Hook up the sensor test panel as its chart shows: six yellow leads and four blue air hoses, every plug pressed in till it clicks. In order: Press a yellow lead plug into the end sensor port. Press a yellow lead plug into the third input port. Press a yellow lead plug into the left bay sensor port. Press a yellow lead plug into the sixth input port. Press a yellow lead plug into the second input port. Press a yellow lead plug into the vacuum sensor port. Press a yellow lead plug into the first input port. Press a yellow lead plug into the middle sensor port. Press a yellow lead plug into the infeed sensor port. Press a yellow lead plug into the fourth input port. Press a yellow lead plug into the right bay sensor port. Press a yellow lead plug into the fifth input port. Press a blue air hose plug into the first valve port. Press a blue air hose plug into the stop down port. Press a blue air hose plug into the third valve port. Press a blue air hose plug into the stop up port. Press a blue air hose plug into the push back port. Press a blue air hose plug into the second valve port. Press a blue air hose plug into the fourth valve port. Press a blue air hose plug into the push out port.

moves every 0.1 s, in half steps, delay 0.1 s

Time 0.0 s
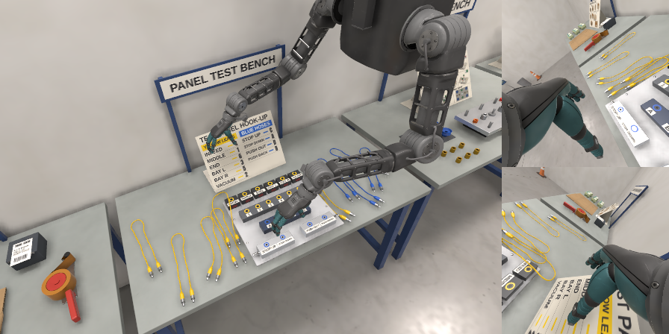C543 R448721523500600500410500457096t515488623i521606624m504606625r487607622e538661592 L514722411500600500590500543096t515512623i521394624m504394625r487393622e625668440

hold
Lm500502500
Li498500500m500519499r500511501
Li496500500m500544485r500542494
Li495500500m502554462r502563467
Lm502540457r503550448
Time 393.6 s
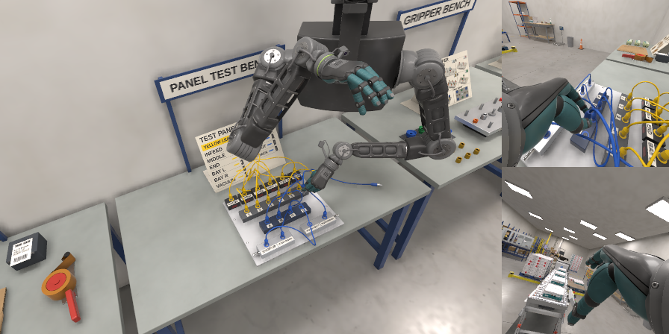C543 R560597396546565439512428432096t515488623i521606624m504606625r487607622e481658445 L536743467443580521534500594001t513464624i517442626m507455562r490456556e662697474

L500574494t509467484e485506508
L501556498t506468485i505533483e486506509
L501532498i505532483e492504503
L503512500t505475491i504525489
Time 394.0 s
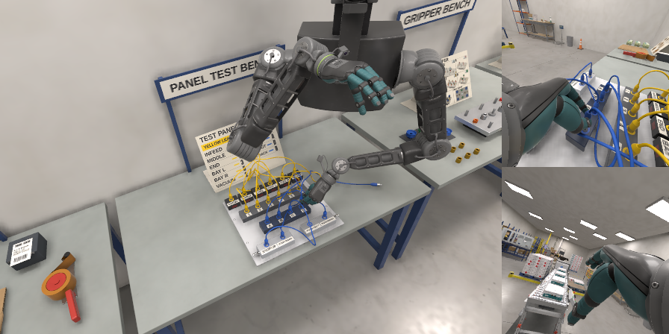C543 R560597396546565439512428432096t515488623i521606624m504606625r487607622e481658445 L534760466441578521534500594001t512464624i517442626m507455562r490456556e659699475

L502504501t505484495i502517494m500499499r500500499
hold
hold
Lm500500501r500500501
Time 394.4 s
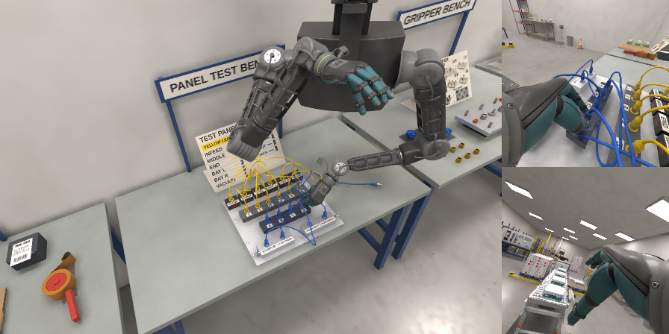C543 R560597396546565439512428432096t515488623i521606624m504606625r487607622e481658445 L534761466441578521534500594002t511465624i517442626m507454562r490456555e659699475

hold
hold
hold
hold
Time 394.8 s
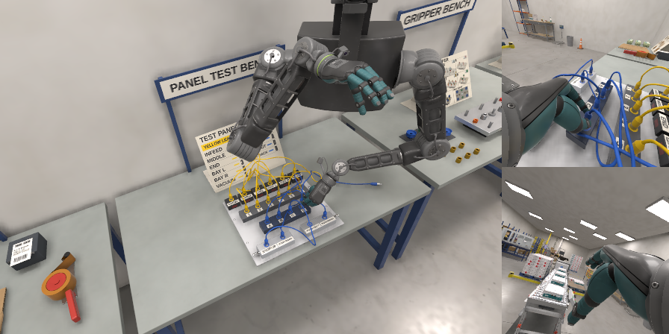C543 R560597396546565439512428432096t515488623i521606624m504606625r487607622e481658445 L534761466441578521534500594002t511465624i518442626m507454563r490456556e659699475

L498500499503500497500
L498498496512498492500
L497498495520498486500
L498498496524500481500
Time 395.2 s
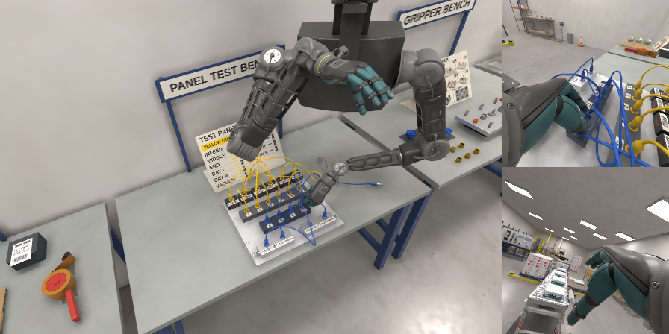C543 R560597396546565439512428432096t515488623i521606624m504606625r487607622e481658445 L534761466444579525533493594002t511465624i518442626m507454563r490456556e658699472

L497498497524502484500
L498498499516502490500t506479493i502521491
Lt506481494i502519492
Lt505483494i501517493
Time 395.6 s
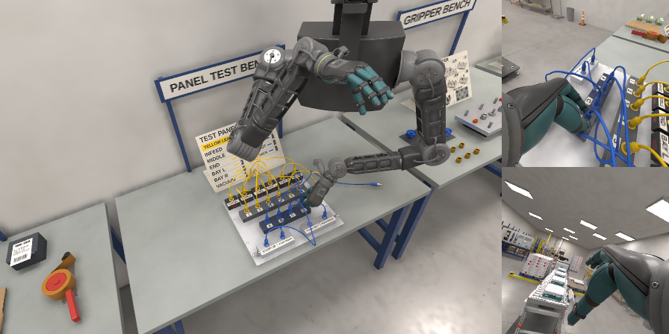C543 R560597396546565439512428432096t515488623i521606624m504606625r487607622e481658445 L534760466452580537533477592002t511465624i517442626m507454563r490456556e655699467

hold
hold
hold
hold
